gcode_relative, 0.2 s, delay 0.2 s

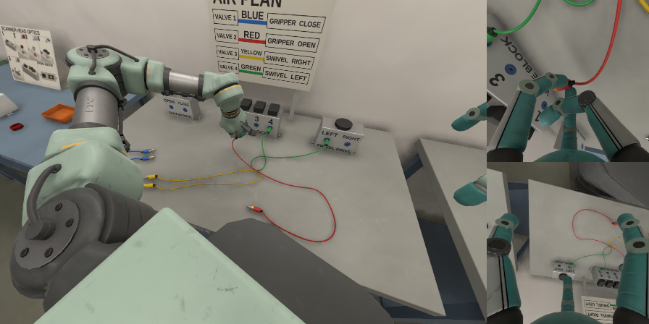R 362 -120 385, 0 0 -100, 0 100 0, 142, tips 0 -82 147, 71 41 147, -71 41 147. L 496 384 77, 30 13 -94, -87 -37 -33, 18, tips 0 -28 100, 12 -2 144, -11 -1 144. Base. Head 36 49. Camera 87 48 538, 52 39 -76, 59 -80 0

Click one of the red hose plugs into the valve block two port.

T1 G91 G1 X0.4 Y-0.3 Z-0.2
T2 G91 G1 X12.8 Y4.1 Z-3.4 A0.0 B0.0 C-0.1 S3.6
